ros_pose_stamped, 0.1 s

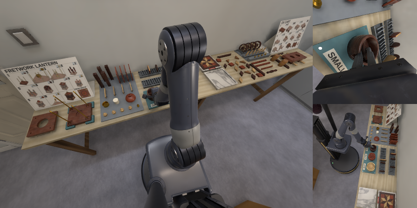R 490 63 864, 73 9 -68, 68 8 73, 15. Base. Head -12 57. Camera 9 140 1486, 53 -11 -84, -20 -98 0
pose: {position: {x: 0.4905, y: 0.0634, z: 0.8638}, orientation: {x: 0.608, y: 0.686, z: 0.299, w: 0.265}}
gripper: {position: 0.0149}
base: {forward: 0.0000, left: 0.0000, turn_left: 0.000}
head: {pan: -0.202, tilt: 1.001}

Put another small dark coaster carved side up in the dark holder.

pose: {position: {x: 0.4884, y: 0.0627, z: 0.8680}, orientation: {x: 0.618, y: 0.698, z: 0.270, w: 0.240}}
base: {forward: 0.0002, left: 0.0000, turn_left: 0.000}
